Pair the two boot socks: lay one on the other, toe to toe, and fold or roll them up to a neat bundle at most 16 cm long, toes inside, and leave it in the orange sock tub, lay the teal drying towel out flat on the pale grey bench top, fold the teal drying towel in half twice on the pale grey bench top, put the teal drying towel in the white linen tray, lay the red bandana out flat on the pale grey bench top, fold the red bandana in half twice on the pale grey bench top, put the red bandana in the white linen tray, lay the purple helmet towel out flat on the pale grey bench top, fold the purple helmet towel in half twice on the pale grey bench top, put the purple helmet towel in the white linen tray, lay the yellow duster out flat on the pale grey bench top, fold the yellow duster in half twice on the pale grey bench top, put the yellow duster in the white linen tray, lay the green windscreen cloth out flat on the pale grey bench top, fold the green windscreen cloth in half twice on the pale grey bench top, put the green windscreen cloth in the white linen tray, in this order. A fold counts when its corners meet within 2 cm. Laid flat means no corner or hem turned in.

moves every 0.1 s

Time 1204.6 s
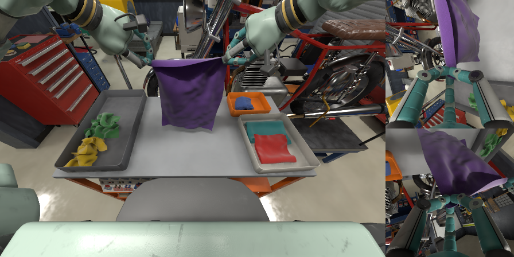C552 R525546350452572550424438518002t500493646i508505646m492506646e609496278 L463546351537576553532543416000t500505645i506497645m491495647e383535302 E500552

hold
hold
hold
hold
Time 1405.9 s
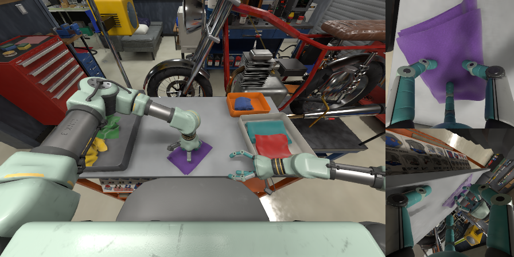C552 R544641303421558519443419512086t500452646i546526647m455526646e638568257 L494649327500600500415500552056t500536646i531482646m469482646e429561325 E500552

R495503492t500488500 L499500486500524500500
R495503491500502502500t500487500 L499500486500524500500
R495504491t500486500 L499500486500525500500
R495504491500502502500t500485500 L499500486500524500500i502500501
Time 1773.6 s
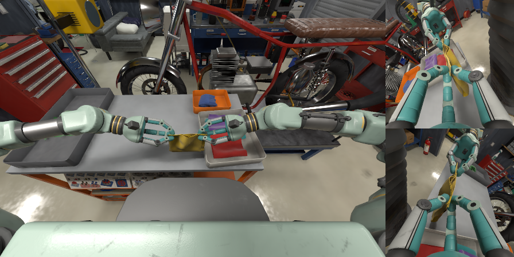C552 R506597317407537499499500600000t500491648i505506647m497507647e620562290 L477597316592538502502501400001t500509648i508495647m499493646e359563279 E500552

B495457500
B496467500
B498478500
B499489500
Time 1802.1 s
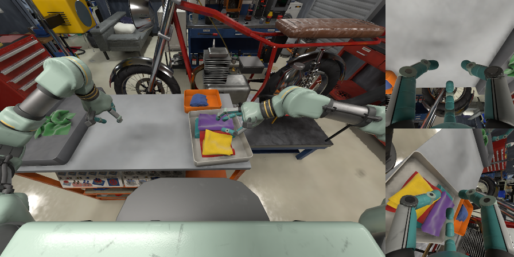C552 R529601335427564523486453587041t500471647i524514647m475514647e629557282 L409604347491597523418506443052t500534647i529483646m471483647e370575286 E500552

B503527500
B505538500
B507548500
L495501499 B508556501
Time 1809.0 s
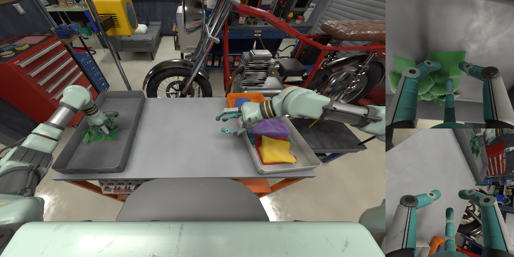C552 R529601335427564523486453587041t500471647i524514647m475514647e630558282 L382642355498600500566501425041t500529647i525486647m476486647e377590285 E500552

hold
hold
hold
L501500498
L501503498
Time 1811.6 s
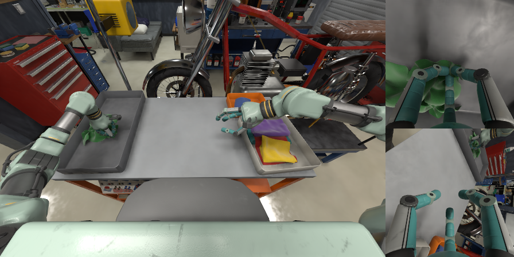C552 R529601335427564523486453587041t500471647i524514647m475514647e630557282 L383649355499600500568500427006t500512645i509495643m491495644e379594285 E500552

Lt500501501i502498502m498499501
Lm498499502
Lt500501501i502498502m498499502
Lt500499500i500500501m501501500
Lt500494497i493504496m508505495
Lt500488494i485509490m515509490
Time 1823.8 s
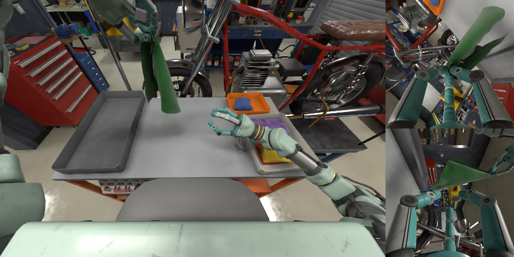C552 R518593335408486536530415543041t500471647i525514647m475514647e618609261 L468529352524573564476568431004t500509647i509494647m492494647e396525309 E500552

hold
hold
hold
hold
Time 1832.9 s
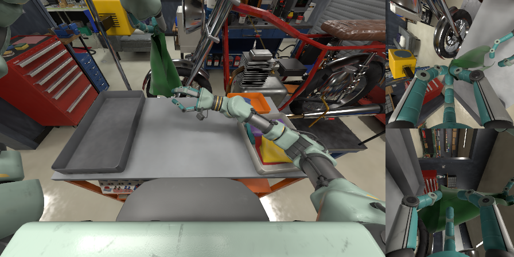C552 R480583356403489520520414547036t500474646i523513647m478513646e593599301 L469531368499572569579543456004t500509647i509494647m492494647e407513310 E500552

R476498501
R483498500
hold
hold
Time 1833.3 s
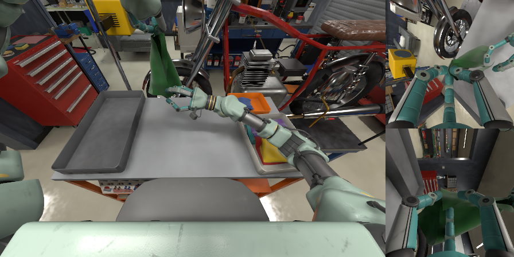C552 R475583357403489520520414547036t500474646i523513647m478513646e588599303 L469531368499572569579543456004t500509647i509494647m492494647e407513310 E500552

hold
hold
hold
hold
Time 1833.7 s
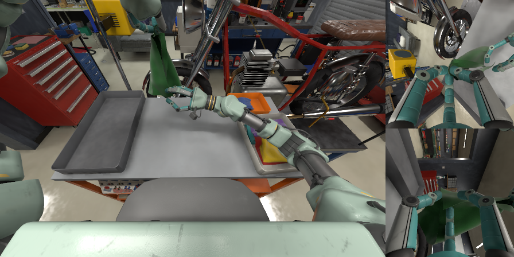C552 R475583357403489520520414547036t500474646i523513647m478513646e588599303 L469531368499572569579543456004t500509647i509494647m492494647e407513310 E500552

hold
R499498499t500504500i495497500m504498500
R500498500
Rt500504500i495497500m504498500
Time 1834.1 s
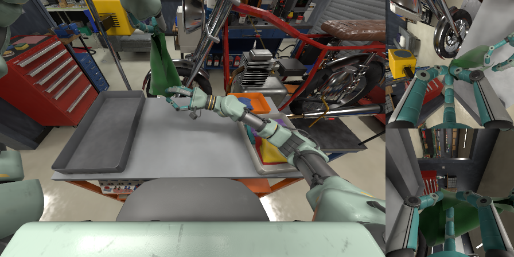C552 R475583357403489520520414547029t500477646i519511647m481511647e588599303 L469531368499572569579543456004t500509647i509494647m492494647e407513310 E500552

R500498500t500504500i496498500m504498500
Rt500502500i497498499m503498499
Rt500506498i491495496m508495497
Rt500501500i497498499m502498499
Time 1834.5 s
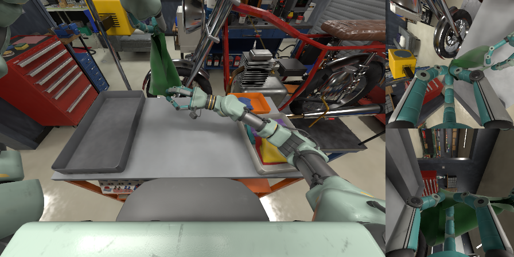C552 R475583357403489520520414547017t500482645i513507645m486508645e588599304 L469531368499572569579543456004t500509647i509494647m492494647e407513310 E500552

Rt500506498i492495497m507496497
Rt500500501i501500500m500500501
Rt500499501i504503502m497502502
hold
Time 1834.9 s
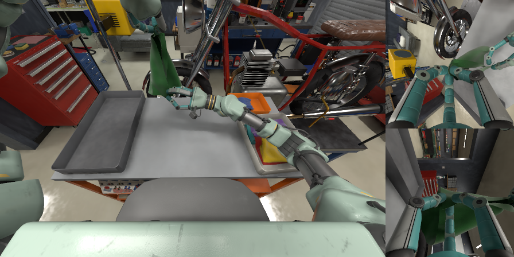C552 R475583357403489520520414547016t500483646i513507645m486508646e588599304 L469531368499572569579543456004t500509647i509494647m492494647e407513310 E500552

hold
R498498498
R496498499i501500500
hold
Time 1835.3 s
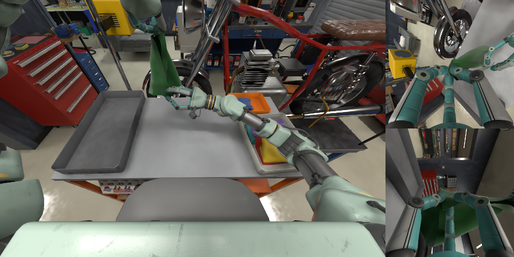C552 R474582357403489520520414547020t500482647i515509647m484509647e588599304 L469531368499572569579543456004t500509647i509494647m492494647e407513310 E500552

R498498499
hold
R500498498
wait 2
Rt500505500i496498500m504498500
hold
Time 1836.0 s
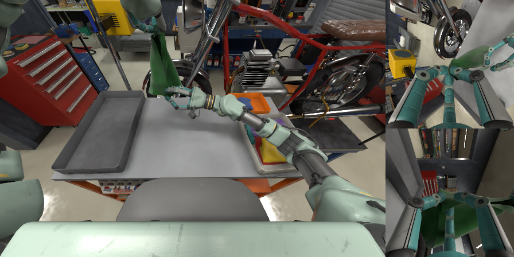C552 R474582357403489520520414547019t500483647i515509647m485509647e587599304 L469531368499572569579543456004t500509647i509494647m492494647e407513310 E500552

Rt500505500i496498500m504497500
Rt500505500i496497500m505497500
Rt500505500i496497500
Rt500505500i496497500m505497500
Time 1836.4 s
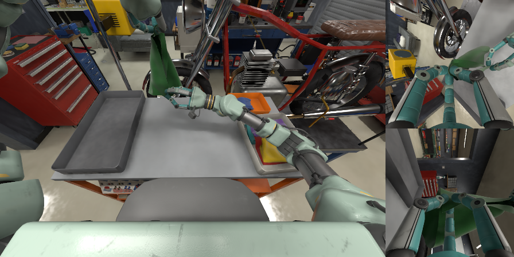C552 R474582357403489520520414547007t500490647i510506647m490506647e587599304 L469531368499572569579543456004t500509647i509494647m492494647e407513310 E500552

Rt500505500i495497500m505497500
Rt500505500i495498500m505497500
Rt500506499i495497499m506497499
Rt500507499i494497499m507496498
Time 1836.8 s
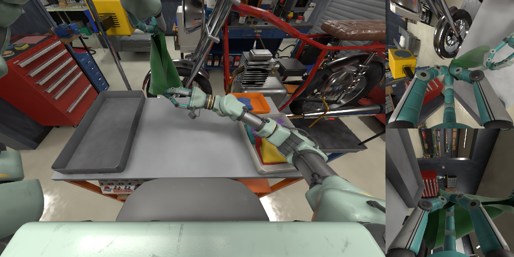C552 R474582357403489520520414547001t500492648i507504648m492505649e587599304 L469531368499572569579543456004t500509647i509494647m492494647e407513310 E500552

Rt500503499i493496499m503498498
Rt500505498i496498498m506496497
Rt500512494i488493492m514491492
Rt500517491i482490487m522487487
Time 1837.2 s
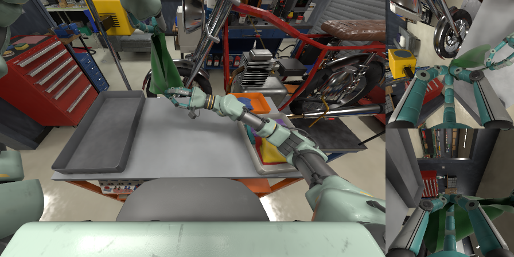C552 R474582357403489520520414547000t500493649i506503648m492506649e587599304 L469531368499572569579543456004t500509647i509494647m492494647e407513310 E500552

Rt500520488i477487483m525484482
hold
hold
Rt500501497i501502499m500499498
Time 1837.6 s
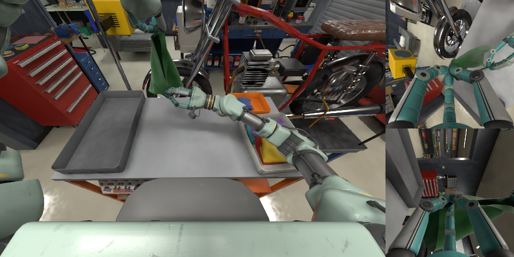C552 R474582357403489520520414547000t500493648i506502648m492505649e587599304 L469531368499572569579543456004t500509647i509494647m492494647e407513310 E500552

hold
Rt500502497m501499498
Rt500503497i498500498m504497497
Rt500503498
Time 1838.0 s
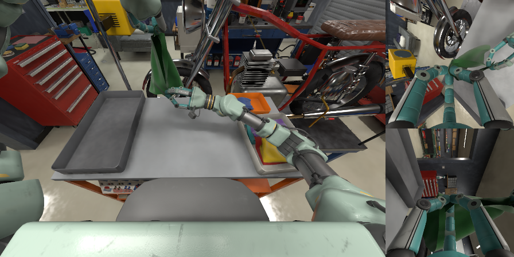C552 R474582357403489520520414547001t500493646i507503647m491506648e587599304 L469531368499572569579543456004t500509647i509494647m492494647e407513310 E500552

Ri497499498m504496497
Ri497499498m505496497
hold
hold
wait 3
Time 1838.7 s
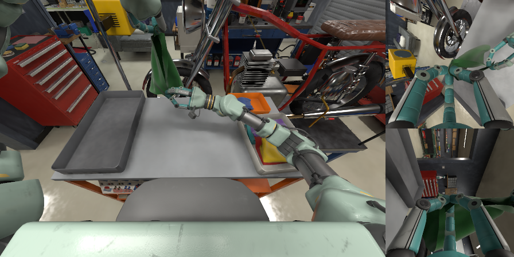C552 R474582357403489520520414547001t500493646i507503646m492506647e587599304 L469531368499572569579543456004t500509647i509494647m492494647e407513310 E500552

hold
hold
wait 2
R504496499501499497500 L496499498500503502500
R509494499502499494500 L492500497500508503500
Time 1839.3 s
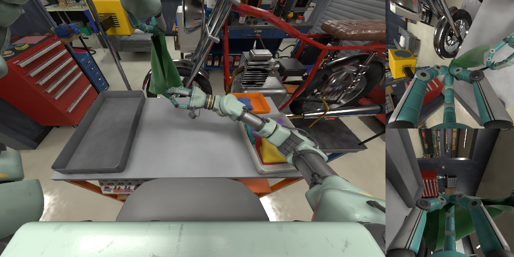C552 R474582357403489520519414547001t500493646i507503646m492506647e588599304 L469531368499572569579543456004t500509647i509494647m492494647e407514310 E500552

R516489500503498489500 L486503496500514505500
R520487500504498486500 L482506496499518506500
R521483500505498484500 L480508496499521507500
R521481501505498484500 L480510497499522508500
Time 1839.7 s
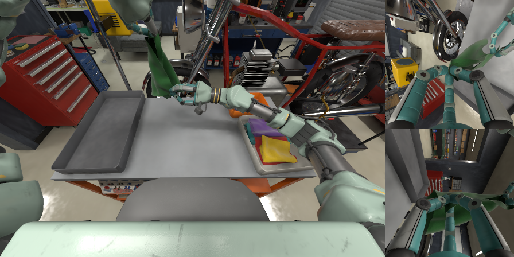C552 R480579358402502518507411544001t500493646i507503646m492506647e595586307 L464533368507573568567548443004t500509647i509494647m492494647e400520309 E500552

R521478501505498484500e520442508 L481511497500523507500e479535500
R521477502505499483500 L482512497501523506500e479538499
R520475502505501483500 L482514497502523503500e477543497
R519473502504503483500 L481516496504523500500e474547493
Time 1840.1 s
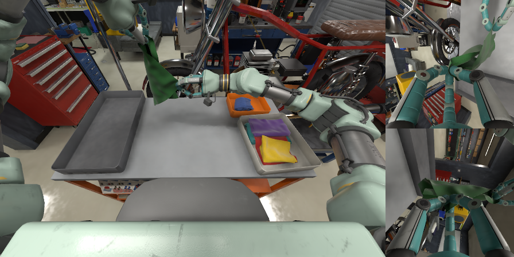C552 R487573359403519517489409539001t500493646i507503646m492506647e602566309 L458537367519573565546552428004t500509647i509494647m492494647e392531308 E500552

R518470502504504483500 L480518496505523498500e473550490
R517468502504504483500 L481520495505523497500e475551488
R516466501505504482500 L483522495505522497500
R514465501505504483500 L486524494506522497500
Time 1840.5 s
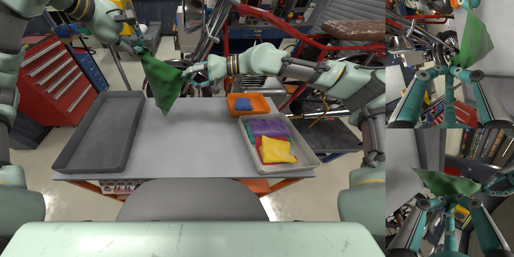C552 R492565360408533522476410536000t500493646i507503646m492506647e605545308 L453543367535570562530555422004t500509647i509494647m492494647e383547304 E500552

R511463501505504483500 L490525495507522497500
R508463501504504483500 L494526495508522496500
R506463501503504484500 L501527494510521495500
R505463501502504485500 L507527494511519493500
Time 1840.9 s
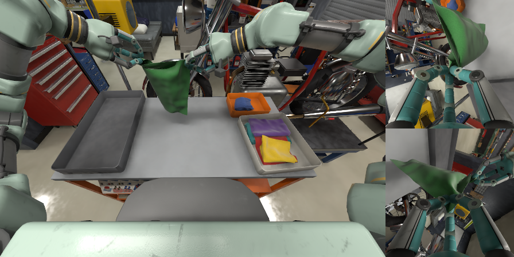C552 R496553361419551528459415533000t500493646i507503646m492506647e603526306 L451552365555562556511561421004t500509647i509494647m492494647e378561299 E500552

R504463502502504486500 L514528494513518492500e504556489
R503463502501504486500 L520528495514518492500e511557491
R502462503501504486500 L526530495514518492500e517559494
R502463503501503486500 L529529496514517492500
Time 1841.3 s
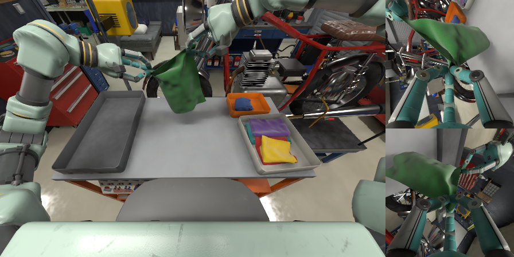C552 R497542362429562532447422534001t500493646i507503646m492506647e597513304 L457561364571549551502571430004t500509647i509494647m492494647e380579295 E500552

R501468502501503488500 L527526496512514493500
R501474501501502491500 L522519497509511495500
R501483500 L514510498506506497500
R501491499
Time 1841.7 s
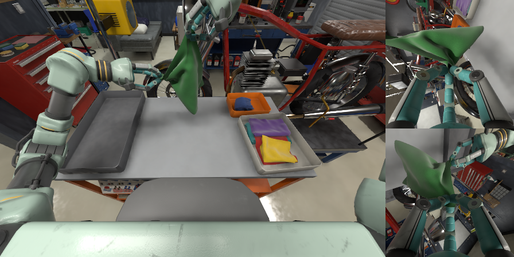C552 R498533363437570535439428535001t500493646i507502646m492506647e591504302 L465568363581538545498579438004t500509647i508493646m492494647e385591294 E500552

R502496498500500499500 L504501498
hold
R501498498
Re498498501
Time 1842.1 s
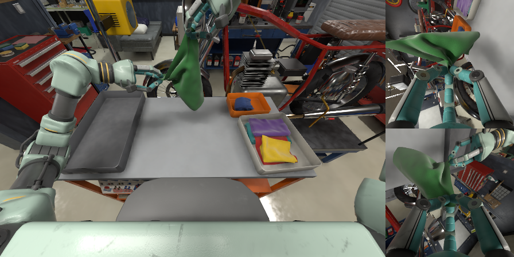C552 R498532363438570534439429535001t500493646i507502646m492506647e590503302 L465568363581537545498579439004t500509647i508493646m492494647e386593294 E500552

hold
hold
hold
hold
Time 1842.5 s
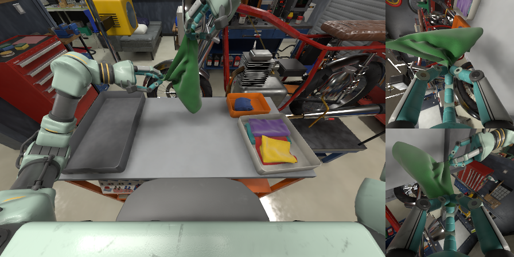C552 R498533363438570534439429535001t500493646i507502646m492506647e590503302 L465569363581537545498579439004t500509647i508493646m492494647e386593293 E500552

hold
hold
Lt500504500i503500500m497500500
Lt500514500i512496500m488495500
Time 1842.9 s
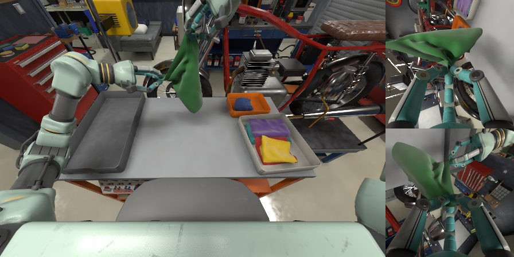C552 R498533363438570534439429535001t500493646i507502646m492506647e590503301 L465569363581537545498579439004t500510647i508493646m492494647e386593293 E500552

Lt500525499i522490500m478490499
Lt500530498i526487499m474486498
Lt500517500i516490500m483490500
Lt500506500i507495500m492495500
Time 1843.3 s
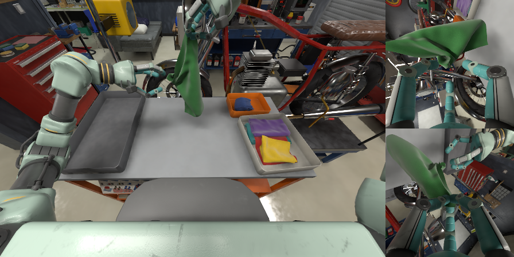C552 R498533363438570535439429535001t500493646i507502646m492506647e590503301 L465569363581537545498579439053t500536646i529484646m471484646e386593293 E500552

Lt500499501m499499501
hold
hold
hold
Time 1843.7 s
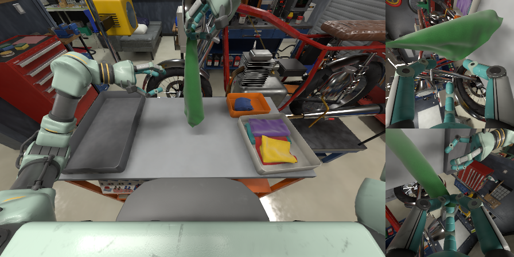C552 R498533363438570535439429535001t500493646i507502646m492506647e590503301 L465569363581537545498579439060t500538647i533481646m467481646e386593293 E500552

hold
hold
hold
L502498499
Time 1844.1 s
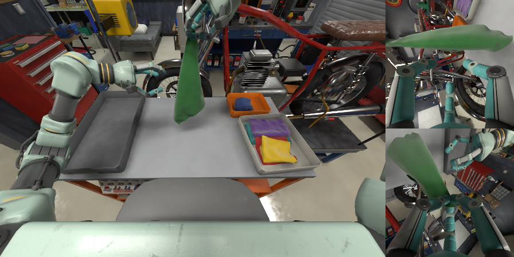C552 R498533363438570534439429535001t500493646i507502646m492506647e590503301 L465569363581537545498579439060t500538647i533481646m467481647e386593293 E500552

hold
hold
hold
hold
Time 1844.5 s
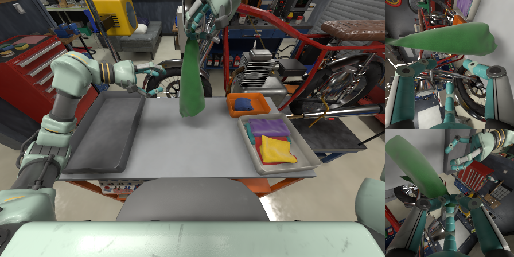C552 R498533363438570534439429535001t500493646i507502646m492506647e590503301 L466569363581537545498579439060t500538647i533481646m467481647e386593294 E500552

L494501496501500498500t500498500i499501500m502501500
L486505494503499495500t500493498i492505498m509505498
L477511490506498490500t500497499i496502499m504502499
L474516486508497486500t500501500i500500501m499500500e499544459
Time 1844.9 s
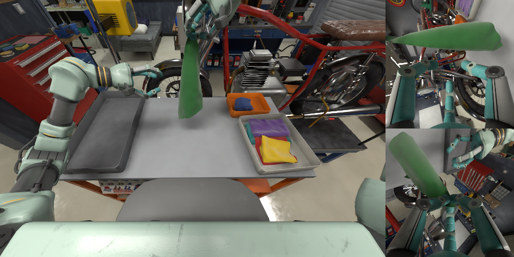C552 R498533363438570534439429535001t500493646i507502646m492506647e590503301 L463570362582534546500580440051t500534646i529483646m471484646e384596289 E500552

L478522482511497483500t500503501m496498501e510556452
L484526481513497482500
L491530479514497481500
L495532478514497482500
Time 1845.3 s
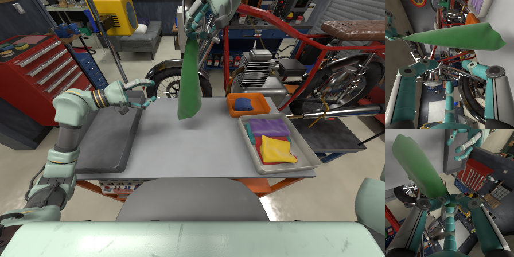C552 R498533363438570534439429535001t500493646i507502646m492506647e590503302 L456578357585510552520586452056t500536646i531482647m469482646e389615273 E500552

L498530479512497484500
L499523483510498488500
L500513489
hold
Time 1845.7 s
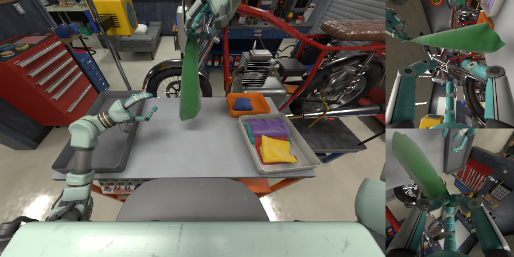C552 R498533363438570534439429535001t500493646i507502646m492506647e590503302 L455585351584491554533586462056t500536646i531482647m469482646e400629259 E500552

L501501497
hold
hold
hold
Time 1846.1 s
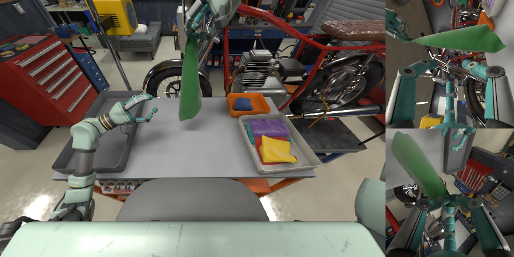C552 R498533363438570534439429535001t500493646i507502646m492506647e590503302 L455586351583489554535586463056t500536646i531482647m469482646e400629258 E500552

hold
hold
hold
hold
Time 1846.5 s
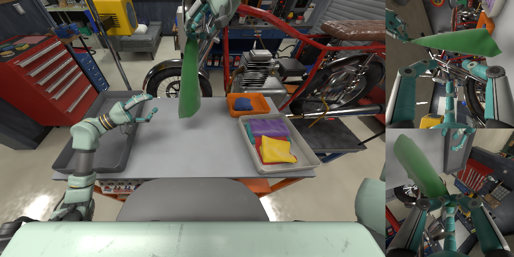C552 R498533363438570534439429535001t500493646i507502646m492506647e590503302 L455586351584490554534586463056t500536646i531482647m469482646e400629259 E500552

hold
hold
hold
hold
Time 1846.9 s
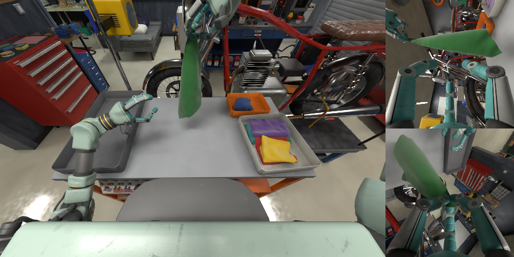C552 R498533363438570534439429535001t500493646i507502646m492506647e590503302 L455586351584490554534586463056t500536646i531482647m469482646e400629259 E500552

hold
hold
hold
hold
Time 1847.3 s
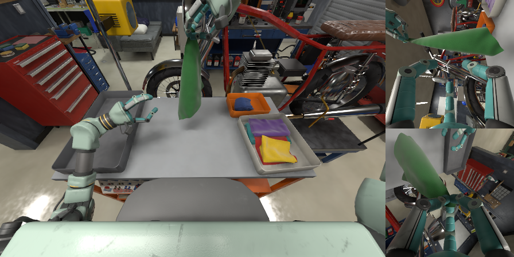C552 R498533363438570534439429535001t500493646i507502646m492506647e590503302 L455586351584490554534586463056t500536646i531482647m469482646e400629259 E500552

hold
hold
hold
hold
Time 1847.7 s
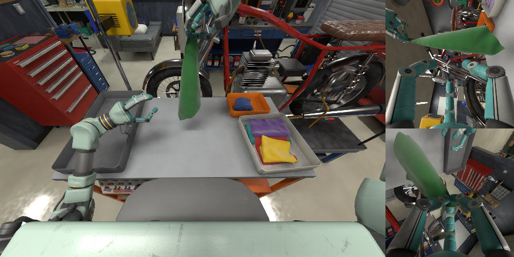C552 R498533363438570534439429535001t500493646i507502646m492506647e590503302 L455586351584490554534586463056t500536646i531482647m469482646e400629259 E500552

hold
hold
hold
hold
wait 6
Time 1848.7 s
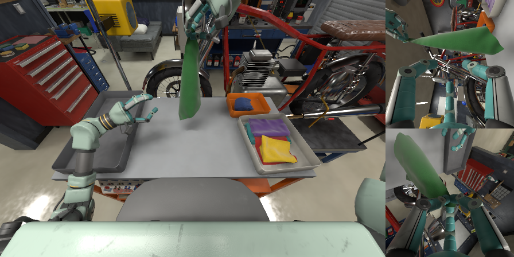C552 R498533363438570534439429535001t500493646i507502646m492506647e590503302 L455586351584490554534586463056t500536646i531482647m469482646e400629259 E500552

hold
hold
hold
hold
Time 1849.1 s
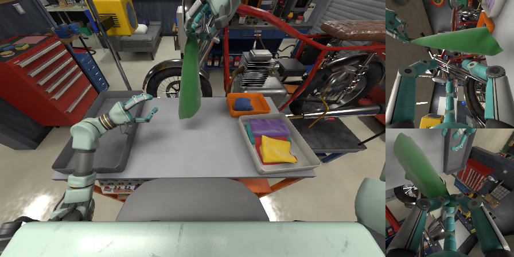C552 R498533363438570534439429535001t500493646i507502646m492506647e590503302 L455586351584490554534586463056t500536646i531482647m469482646e400629259 E500552

hold
hold
hold
hold
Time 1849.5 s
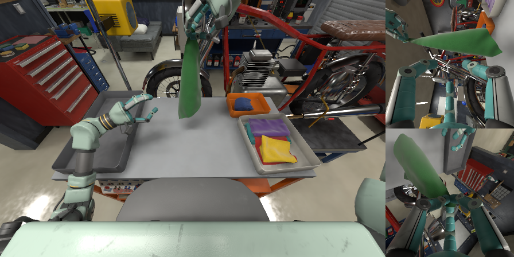C552 R498533363438570534439429535001t500493646i507502646m492506647e590503302 L455586351584490554534586463056t500536646i531482647m469482646e400629259 E500552

hold
hold
hold
hold
